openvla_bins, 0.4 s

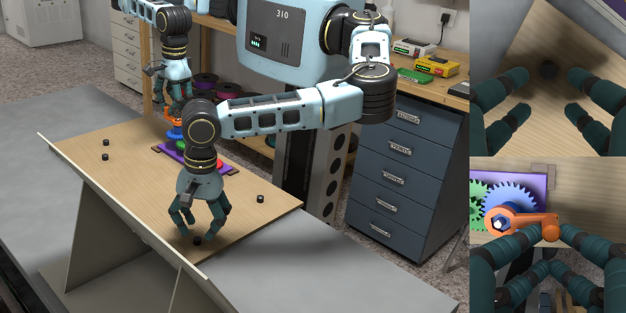R -157 -129 1229, -6 88 48, -72 -37 58, 10, tips 19 -10 130, 19 16 131, -19 8 131, -19 -4 131. L -67 135 917, -4 87 49, -97 -16 20, 31, tips 18 24 131, 19 -24 131, -19 -23 131, -19 24 132. Base. Camera 608, 4 -87 -49

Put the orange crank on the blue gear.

128 130 129 128 132 130 18 128 124 129 128 135 130 128 135 131 128 121 131 128 136 130 128 128 128 72 128 128 128 128 128 128 128 128 128 128 128 128 128 128 128
